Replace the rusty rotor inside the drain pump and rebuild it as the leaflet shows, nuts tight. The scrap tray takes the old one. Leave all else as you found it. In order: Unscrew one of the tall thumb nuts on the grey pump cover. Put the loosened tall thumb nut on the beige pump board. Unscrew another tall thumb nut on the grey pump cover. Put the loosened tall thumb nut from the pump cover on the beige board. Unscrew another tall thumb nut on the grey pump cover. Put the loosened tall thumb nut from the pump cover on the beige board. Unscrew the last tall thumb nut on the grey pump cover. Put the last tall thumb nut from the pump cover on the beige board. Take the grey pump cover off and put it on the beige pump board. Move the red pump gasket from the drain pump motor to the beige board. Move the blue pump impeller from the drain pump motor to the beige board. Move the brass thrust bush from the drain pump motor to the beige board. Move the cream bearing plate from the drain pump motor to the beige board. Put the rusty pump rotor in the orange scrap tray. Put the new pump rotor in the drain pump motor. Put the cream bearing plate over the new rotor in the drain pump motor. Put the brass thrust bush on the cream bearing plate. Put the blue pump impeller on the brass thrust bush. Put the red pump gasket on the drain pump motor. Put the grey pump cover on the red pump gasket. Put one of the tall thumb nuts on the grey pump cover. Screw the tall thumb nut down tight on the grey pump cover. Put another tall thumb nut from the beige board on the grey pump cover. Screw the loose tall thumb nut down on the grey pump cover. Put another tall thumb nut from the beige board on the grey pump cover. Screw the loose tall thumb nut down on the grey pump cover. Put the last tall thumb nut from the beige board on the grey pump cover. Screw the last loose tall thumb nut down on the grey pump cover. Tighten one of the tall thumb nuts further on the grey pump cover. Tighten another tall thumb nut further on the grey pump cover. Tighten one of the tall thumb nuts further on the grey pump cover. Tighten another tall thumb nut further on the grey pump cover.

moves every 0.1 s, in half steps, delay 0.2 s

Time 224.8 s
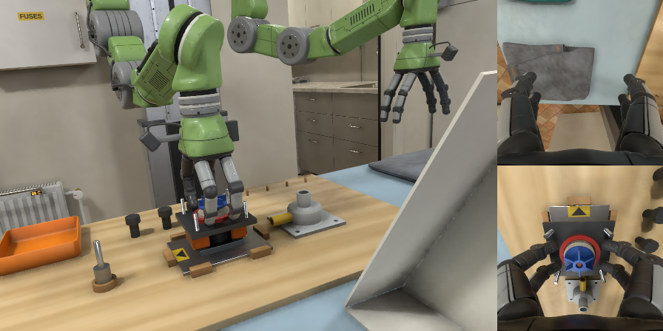C514 R480550385500600499459501591060t519462639i518538639m482538639r482462639e441501451 L590530459500600500408500460126t518574647i518426647m482426647r482574647e534486508

Rt500505493
Ri500495493m500495493r500505493
Ri500496496m500496496r500504496
Ri500495498m500495498r500505498
Rt500501499i500499500m500500499r500500499
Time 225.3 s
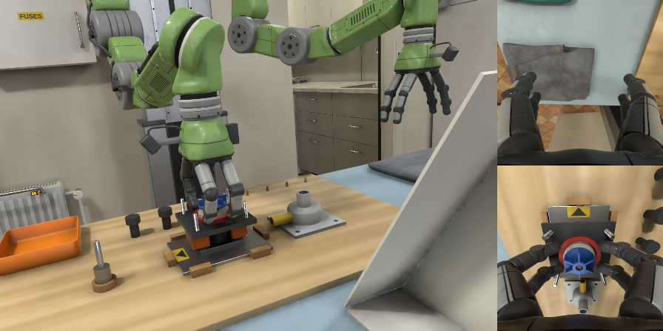C514 R480551385500600500459500591050t519467633i518533632m482533632r482467632e441501451 L591531459500600500408500460126t518574647i518426647m482426647r482574647e534486508

Rt500502498i500501500r500501500
Rt500503499i500501500m500501500r500501500
Rt500501501i500497499m500497499r500504499
Rt500504501i500491497m500490497r500509497
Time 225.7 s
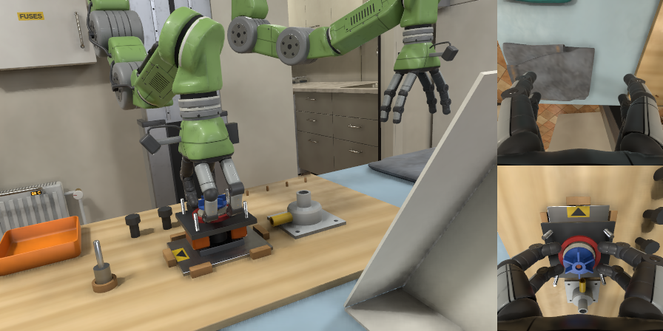C514 R480550385500600500459500591049t519467631i518532631m482533631r482467631e441501451 L591530459500600500408500460126t518574647i518426647m482426647r482574647e534486509

R498496501t500507499i500485495m500485495r500513495
R498494501t500508498m500485495r500515495
R498490501
R498486501
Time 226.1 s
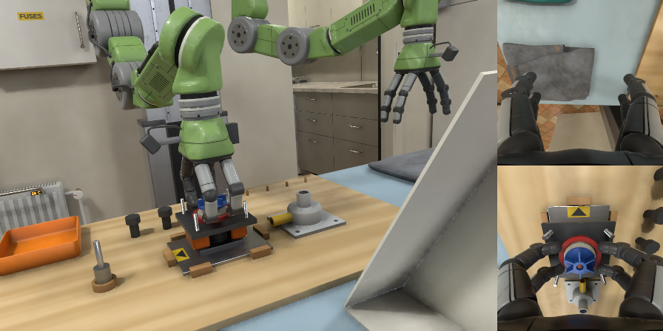C514 R480550385500600500459500591048t519468633i518532631m482532630r482467632e441501451 L591531459500600500408500460126t518574647i518426647m482426647r482574647e534486509

R497482502
R497478502
R500472503
R500466503
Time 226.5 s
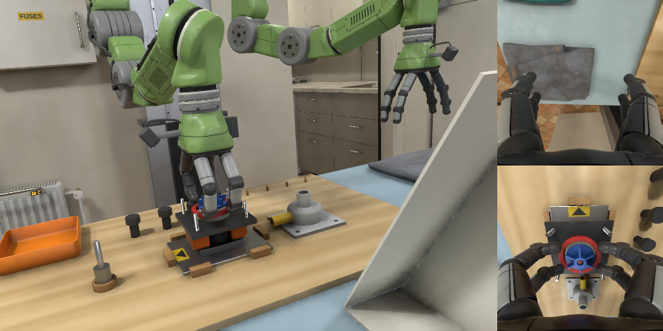C514 R480546385500600500459500591048t519468633i518531631m482532630r482467632e441500450 L591531459500600500408500460126t518574647i518426647m482426647r482574647e534486509

R503462510500494500500
R511460522500484500500
R525472546500464500500
R538488571501442502500
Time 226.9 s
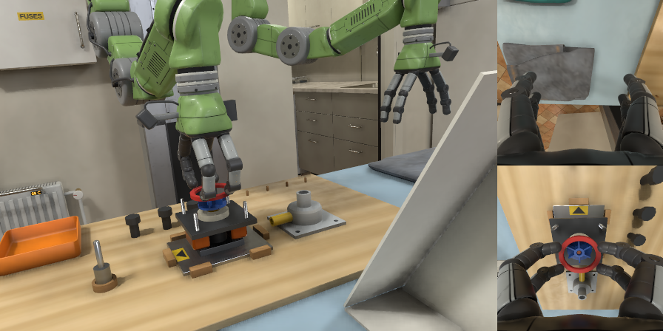C514 R481540387500600499456501590048t519468633i518531631m482532630r482467632e442498451 L591531459500600500408500460126t518574647i518426647m482426647r482574647e534486509

R546502590501428502500
R551512596502422499500
R549532593502422499500
R546550585500428500500
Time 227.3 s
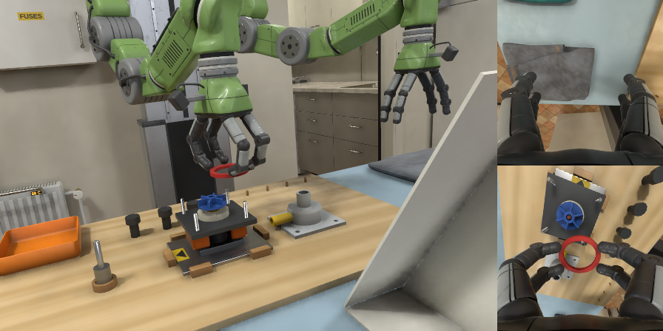C514 R491538405500600499416500555048t519468633i518531631m482532630r482467632e443500461 L591531459500600500408500460126t518574647i518426647m482426647r482574647e534486508

R540558577500436500500
R536554568502444499500
R529550558502452499500
R525544549502460499500t499509497m500486496
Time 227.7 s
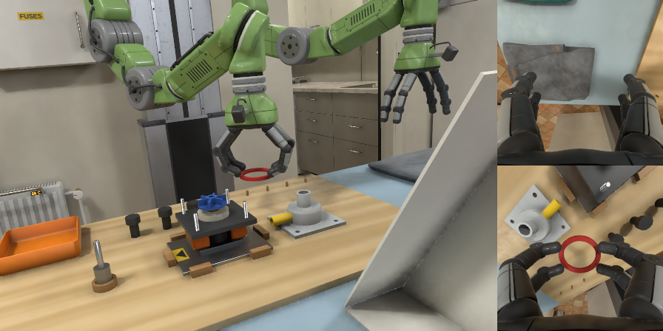C514 R500549421500600499401500512048t519468633i518531631m482532630r482467632e443505470 L591531459500600500408500460126t518574647i518426647m482426647r482574647e534486508

R517538534502474499500
R509534520500486497500
R501528509500494497500
R498522504
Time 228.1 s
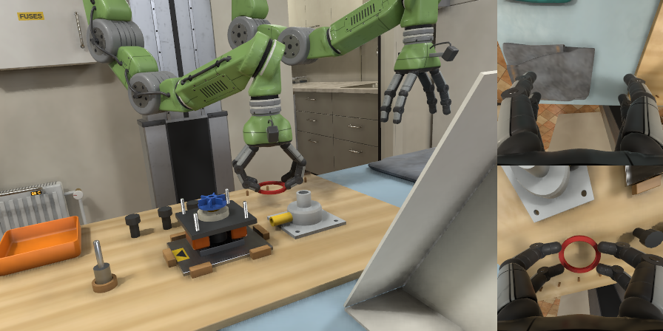C514 R506558430499600500401499486048t519467633i518531631m482532631r482467632e443507474 L591531459500600500408500460126t518574647i518426647m482426647r482574647e534486508

R496518501
R497512500
R497508500
hold
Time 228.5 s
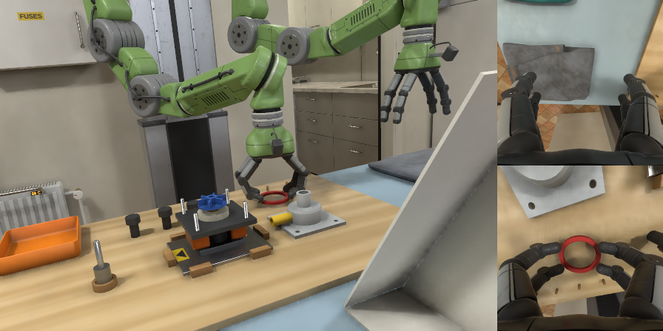C514 R506563430500600500401500485048t518467633i518531631m482532631r482467632e442508474 L591531459500600500408500460126t518574647i518426647m482426647r482574647e534486508

R497500502
hold
hold
Rt500506498i500491497m500491498r500510497
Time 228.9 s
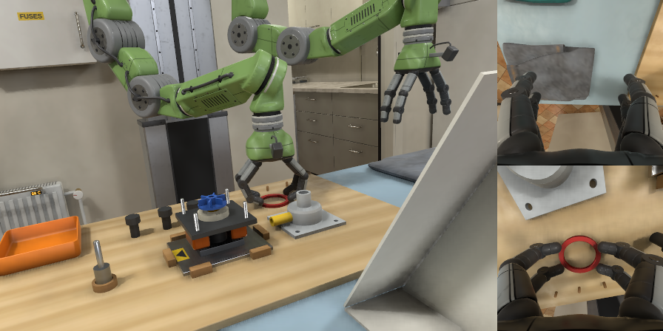C514 R506564430500600500401500485048t518467633i518532631m482532631r482467632e442508474 L591531459500600500408500460126t518574647i518426647m482426647r482574647e534486508

Rt500501500i500498500m500498500r500502500
Rt500499501i500501501m500501501r500499501
Rt500498503i500502503m500502503r500498503
Ri500503504m500503504r500497504
Rt500497504i500503504m500503504r500497504
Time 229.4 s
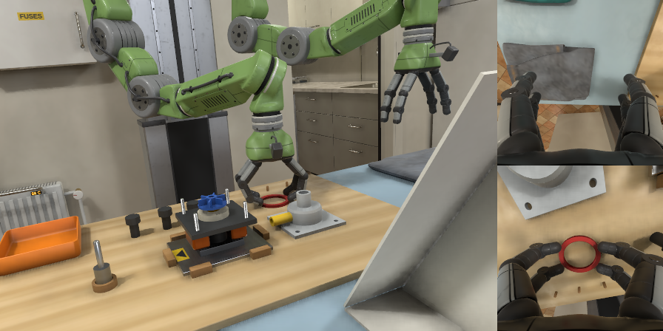C514 R506564430500600500401500485050t519466634i518532632m482533632r482466633e442508474 L591531459500600500408500460126t518574647i518426647m482426647r482574647e534486508

Rt500496505i500503505m500503505r500497505
Rt500496504r500497504
hold
Rt500496500r500497502
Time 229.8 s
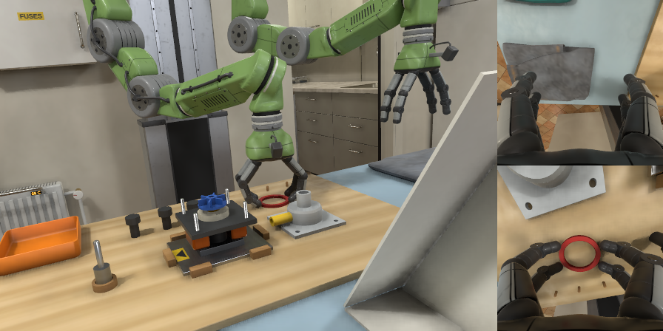C514 R506564430501600500401501485054t518466638i518536638m482537638r482464638e442508474 L590530459500600500408500460126t518574647i518426647m482426647r482574647e534486508

Ri500502501m500501500r500496502
Rt500498498
Rt500499500i500502501r500495502
Rt500500501i500502501
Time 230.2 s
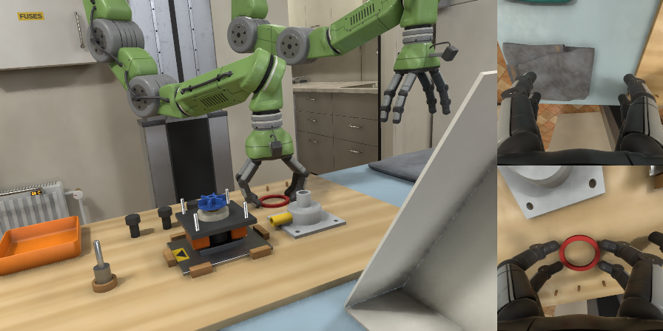C514 R506564430501600500401501485058t518463638i518536638m482537638r482465639e442508474 L591531459500600500408500460126t518574647i518426647m482426647r482574647e534486508

R497504500t500499502r500494501
R497502500t500500502r500493502
R497498500
R496490501t500499501i500502501r500494501
R498482501i500501500
R498472501m500501501r500501499
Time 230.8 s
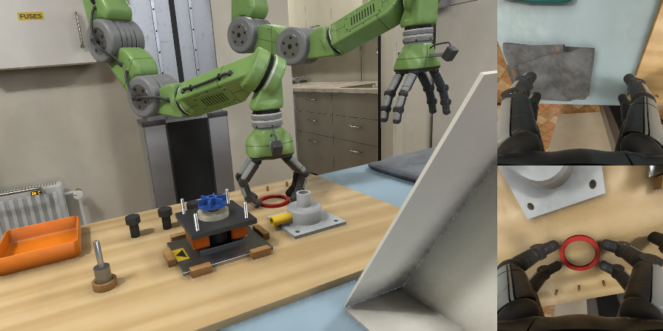C514 R506563430501600501401501485060t518462640i518538639m482537638r482459641e442508474 L591531459500600500408500460126t518574647i518426647m482426647r482574647e534486508

R496464498498506501500r500503499
R488464484498526501500t500500499r500504499
R481462467500548500500
R473456448500572500500
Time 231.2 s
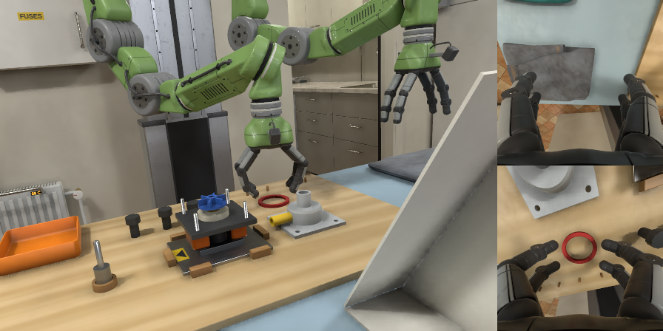C514 R505556429500600499400500493061t518461640i518538639m482538639r482460640e443507473 L591530459500600500408500460126t518574647i518426647m482426647r482574647e534486508

R469446436500590500500
R466440431500600500500
R463440428500604500500
R464452425501606502500
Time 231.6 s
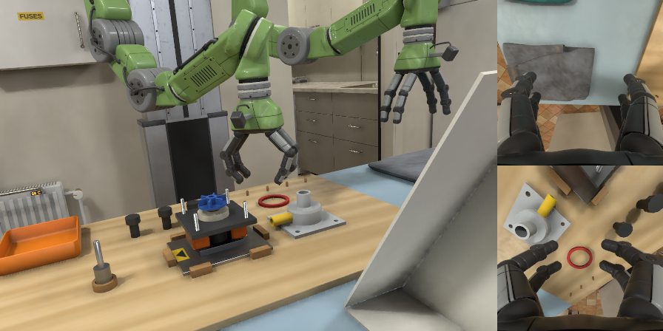C514 R499545415501600499416501555061t518461639i518538639m482538639r482462639e444503466 L591531459500600500408500460126t518574647i518426647m482426647r482574647e534486508

R465468427501604502500
R466482428500602500500
R467492433498598501500
R470494440498588501500
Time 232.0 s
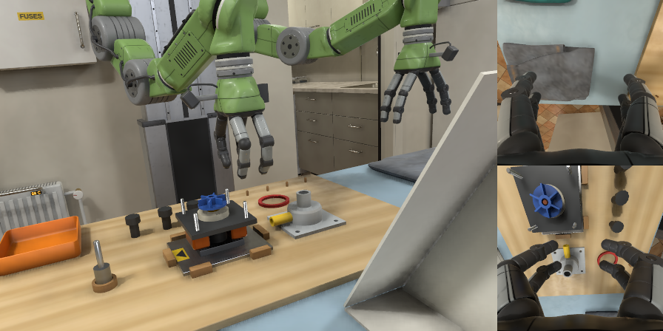C514 R491537399500600500482500598061t518461639i518538639m482538639r482462639e445499456 L591530459500600500408500460126t518574647i518426647m482426647r482574647e534486508

R471496449500578500500
R475496459500564500500
R481496467498552501500
R487496475497538500500
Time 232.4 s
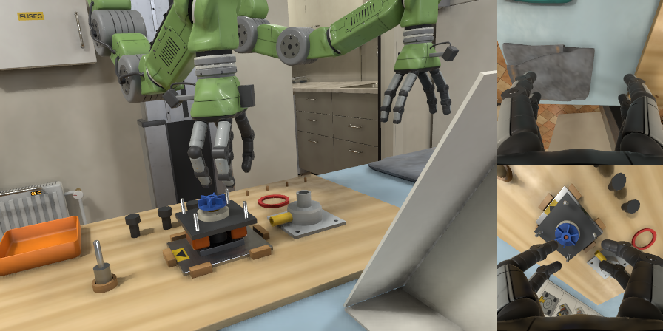C514 R486537387500600501541499591061t518461639i518538639m482538639r482462639e445497448 L591531459500600500408500460126t518574647i518426647m482426647r482574647e534486509

R490498483499526498500
R494498492500512500500
hold
hold
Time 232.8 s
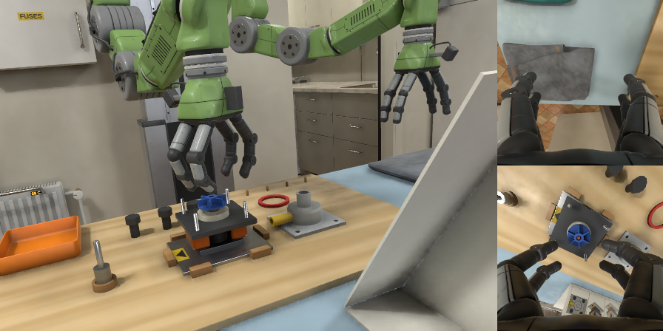C514 R484537383500600500559500581061t518461639i518538639m482538639r482462639e445496445 L591530459500600500408500460126t518574647i518426647m482426647r482574647e534486509

Rt500501499i500499498m500499498r500501498
R497502502500496500500t500505494i500493491m500493491r500507491
R497514502t500512492i500488492m500488492r500512492
R498526501i500489494m500488494r500511494
R500530503i500497498m500497498r500503498
